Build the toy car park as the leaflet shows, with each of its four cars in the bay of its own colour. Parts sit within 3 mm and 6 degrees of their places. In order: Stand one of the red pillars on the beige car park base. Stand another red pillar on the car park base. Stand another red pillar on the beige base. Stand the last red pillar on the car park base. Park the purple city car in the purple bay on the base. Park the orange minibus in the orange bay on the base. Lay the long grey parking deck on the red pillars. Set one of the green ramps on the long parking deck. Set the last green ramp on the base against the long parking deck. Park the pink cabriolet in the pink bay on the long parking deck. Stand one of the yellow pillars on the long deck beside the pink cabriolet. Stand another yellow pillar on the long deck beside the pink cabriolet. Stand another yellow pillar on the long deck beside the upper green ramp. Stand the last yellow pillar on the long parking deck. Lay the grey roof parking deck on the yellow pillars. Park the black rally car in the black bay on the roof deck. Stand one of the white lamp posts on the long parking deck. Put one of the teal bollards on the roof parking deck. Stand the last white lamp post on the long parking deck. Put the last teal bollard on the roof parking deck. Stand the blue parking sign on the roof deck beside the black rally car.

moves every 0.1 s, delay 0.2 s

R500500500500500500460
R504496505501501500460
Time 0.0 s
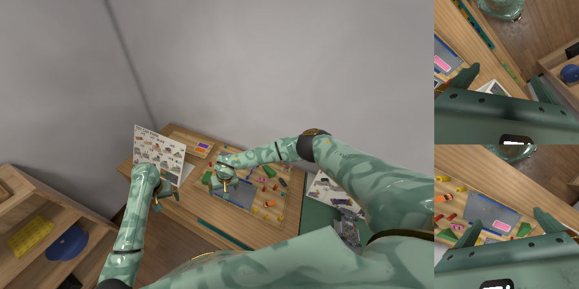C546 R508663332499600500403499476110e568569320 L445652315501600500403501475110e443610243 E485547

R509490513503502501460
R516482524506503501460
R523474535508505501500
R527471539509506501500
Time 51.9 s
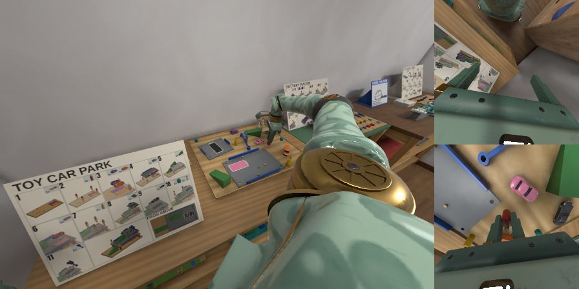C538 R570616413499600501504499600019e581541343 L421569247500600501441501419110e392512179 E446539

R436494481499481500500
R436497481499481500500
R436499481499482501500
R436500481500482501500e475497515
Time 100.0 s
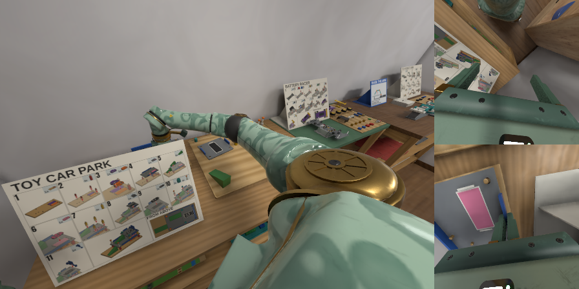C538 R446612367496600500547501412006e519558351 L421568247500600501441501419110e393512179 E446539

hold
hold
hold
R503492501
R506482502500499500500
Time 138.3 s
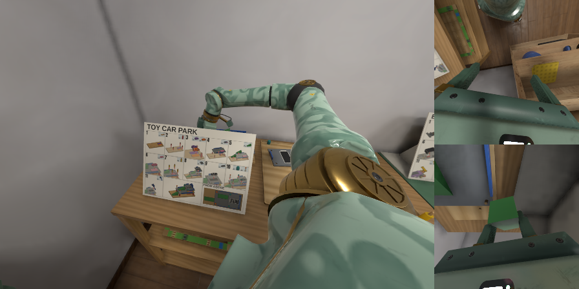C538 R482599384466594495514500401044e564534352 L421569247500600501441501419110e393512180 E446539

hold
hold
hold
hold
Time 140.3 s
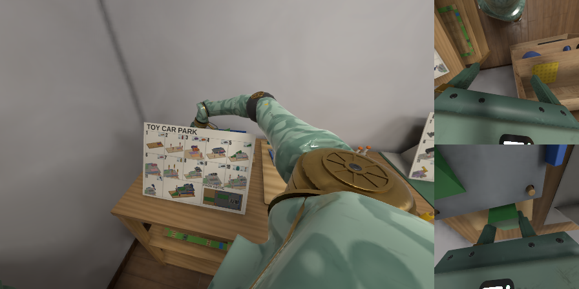C538 R469618408466594505486500401044e535543356 L421569247500600501441501419110e393512179 E446539

R505502498
R504502498500500501500
R503503498
R501504499
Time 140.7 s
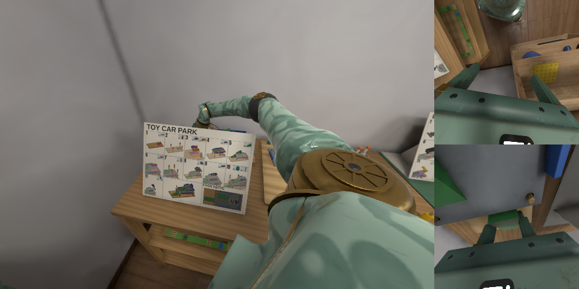C538 R471619407465594504486499401044e537543356 L421569247500600501441501419110e393512179 E446539

R500505500
R500505499
R501504499
R501502500
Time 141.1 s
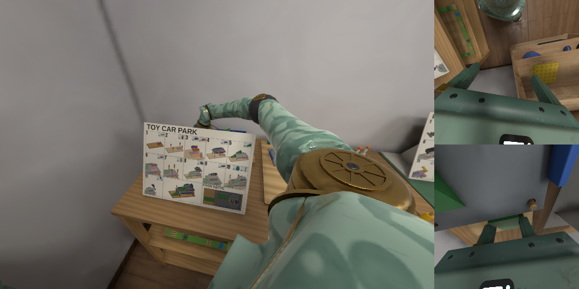C538 R471622407465593504486499401044e537544356 L421569247500600501441501419110e393512179 E446539

hold
hold
R500501500500501500510
R500501500500501500509
hold
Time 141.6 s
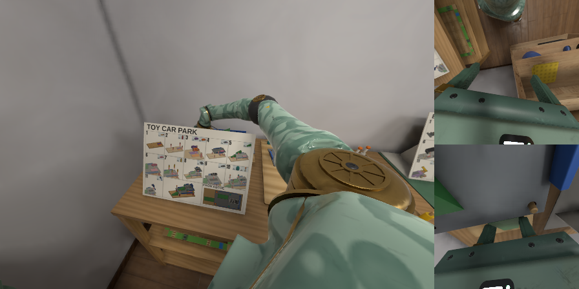C538 R471623407465593504486499401044e537545356 L421569247500600501441501419110e393512179 E446539

hold
R501497499
R501487499
R501476499
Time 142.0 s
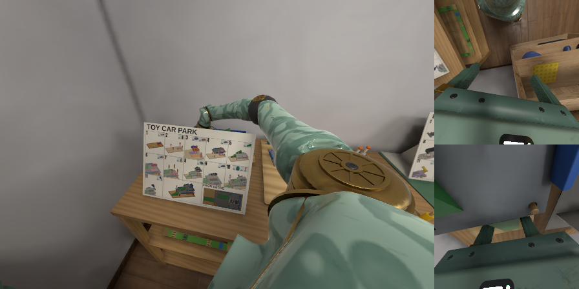C538 R471623407465594505485499401053e537545356 L421569247500600501441501419110e393512179 E446539

R506463497500499500500
R515456494500498499500
R532465488499495497500
R548480481499492495495
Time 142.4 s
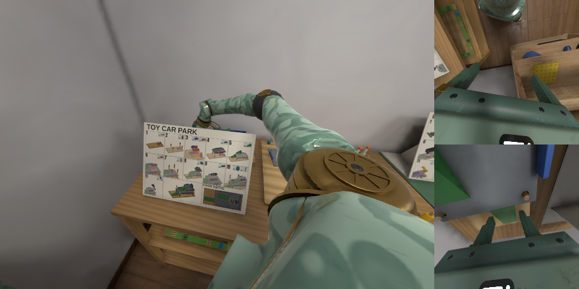C538 R472613407465593505486499401053e541540356 L421569247500600501441501419110e393512179 E446539

R557491479499491495500
R559496480499490495500
R560498483500490494500
R560499486500490494500
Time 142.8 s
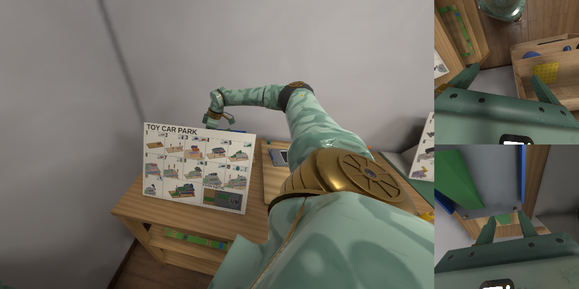C538 R490603400470595501495500400048e561535353 L421569247500600501441501419110e392512179 E446539

R561500490499491494500
R562502495499491494500
R562503499500490494500e527513479
R562503501501490494500e524513481
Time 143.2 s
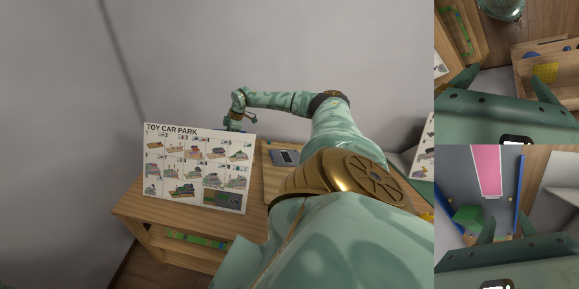C538 R519603394478598498511500401048e583540342 L421569247500600501441501419110e392512179 E446539

R560504504501490494500e519509484
R556504505501491494500e513504489
R543504505500493495500e509502491
R529502504500495496500
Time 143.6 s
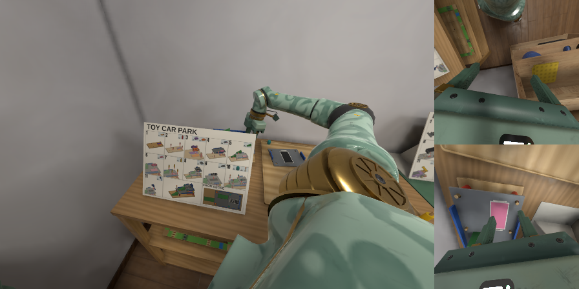C538 R542604395485599497524501403048e590544336 L421568247500600501441501419110e392512179 E446539

R516501502
hold
hold
hold
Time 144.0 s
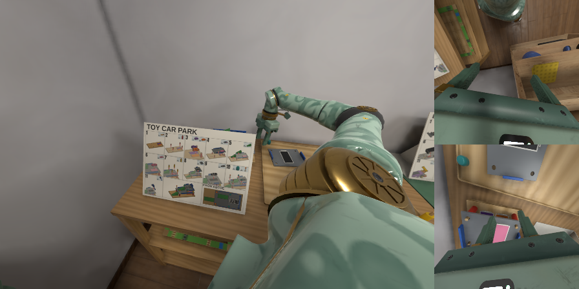C538 R556605396491599496531500405048e593544333 L421568247500600501441501419110e392512179 E446539

hold
hold
hold
R499499500
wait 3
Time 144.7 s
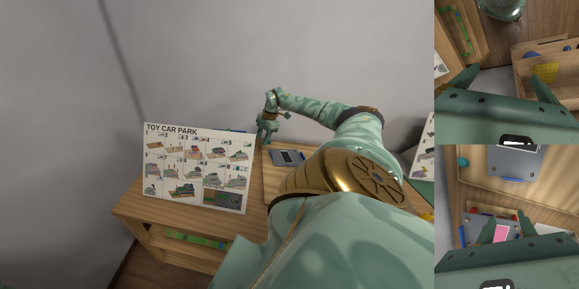C538 R555605396491600497531500405048e593544333 L421568247500600501441501419110e392512179 E446539

B500500496
B500500485
B500500469
B500500454
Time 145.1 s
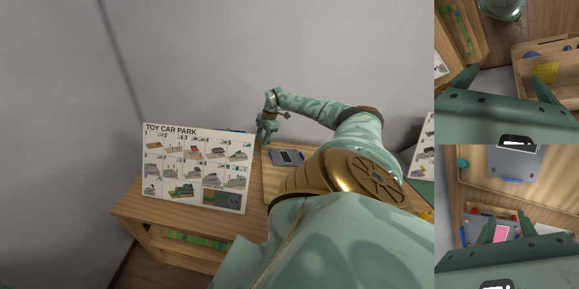C538 R555605397491600497531500405048e592544334 L421568247500600501441501419110e393512179 E446539

B500500443
B500500435
B500501431
B500501432
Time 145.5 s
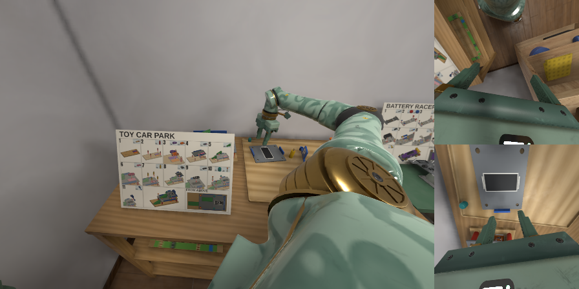C538 R555605396491600496531499405048e593544333 L421568247500600501441501419110e393512179 E446539

B500500437
B500500447
B500500461
B500500477
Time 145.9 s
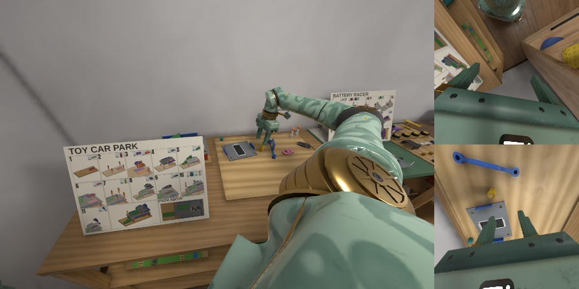C538 R555605396491600496531499405048e593544333 L421568247500600500441501419110e392512179 E446539

hold
hold
hold
hold
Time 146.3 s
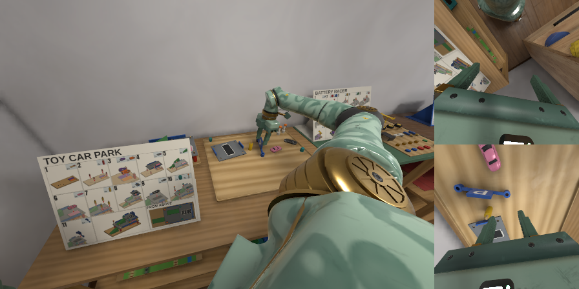C538 R555605396491600497531500405048e593544333 L421568247500600501441501419110e392512179 E446539

R510501504500498499500
R520502508501497498500
R532504513502495497500
R542505517502493496500
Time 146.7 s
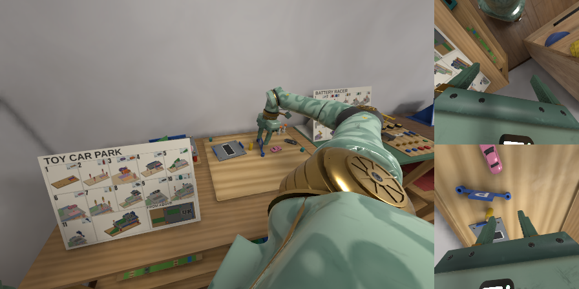C538 R558606398492600496533499406048e593544334 L421568247500600501441501419110e393512179 E446539

R545506518502493496500
R543505517502493496500
R534504514501494497500
R523502510501496497500
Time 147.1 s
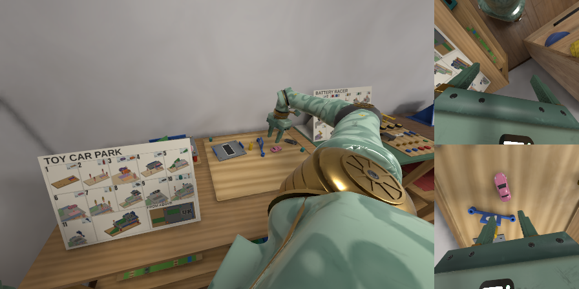C538 R575608405497600499542500409048e592543335 L421568247500600501441501419110e392512179 E446539

R511501505
R504500501
hold
hold
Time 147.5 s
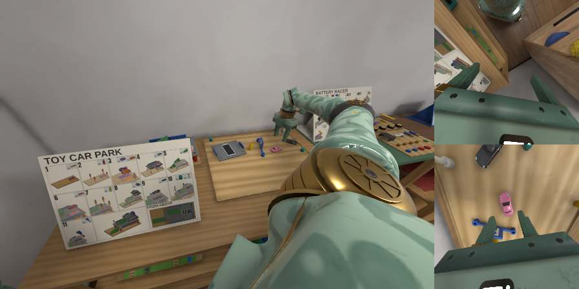C538 R584609408500600500546500411048e589542337 L421568247500600501441501419110e392512179 E446539

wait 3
R501500499
hold
R501499500
hold
hold
R500510500500500501500
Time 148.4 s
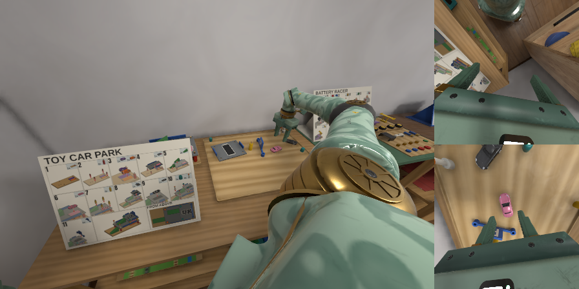C538 R584609408500600500546500411048e589542337 L421568247500600501441501419110e392512179 E446539

R500522500e495506502
R500530500500500501500e492504505
R499532500e489500508
R501525499e489498508
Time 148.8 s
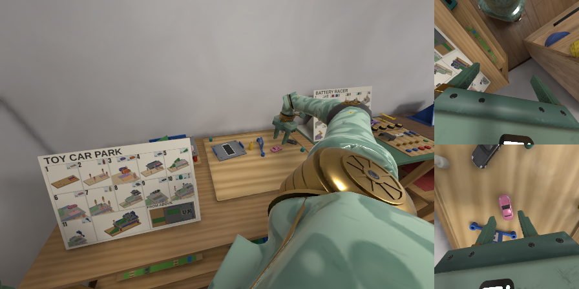C538 R584615408499600500546500411048e588543338 L421568247500600501441501419110e393512179 E446539

R502517500
R501511500
R500508500
R500505500
